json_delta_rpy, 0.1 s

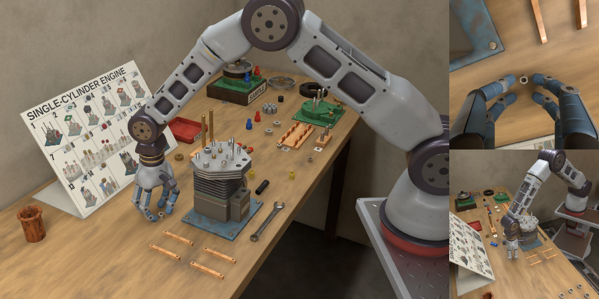R 876 -185 15, 0 0 -100, 78 62 0, 26, tips 18 -21 146, 18 21 146, -18 21 146, -18 -21 146. Base. Camera 752 756 761, -4 -85 -52, -100 5 0

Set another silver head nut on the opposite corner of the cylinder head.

{"arm": {"grip": 0.20, "thumb": {"thumb_x": 0.0, "thumb_y": 1.7, "thumb_z": -0.1}, "index": {"index_x": 0.0, "index_y": -2.3, "index_z": 0.3}, "middle": {"middle_x": 0.0, "middle_y": -1.6, "middle_z": 0.0}, "ring": {"ring_x": 0.0, "ring_y": 1.9, "ring_z": -0.2}}}
